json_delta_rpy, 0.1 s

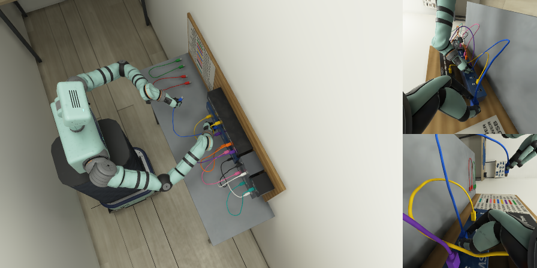R 656 -159 972, 67 4 -74, 0 100 5, 3, tips 16 26 105, 14 47 106, 6 37 54. L 525 32 1061, 66 27 -71, -37 93 0, 4, tips 13 -27 104, 13 -50 105, 6 -38 53. Base. Camera 302 -700 2576, 16 31 -94, 91 -41 2

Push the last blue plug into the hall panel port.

{"right": {"position": {"x": -3.5, "y": 0.3, "z": -0.4}, "grip": 0.00}, "left": {"position": {"x": 1.0, "y": 0.0, "z": -0.5}, "grip": 0.00}}
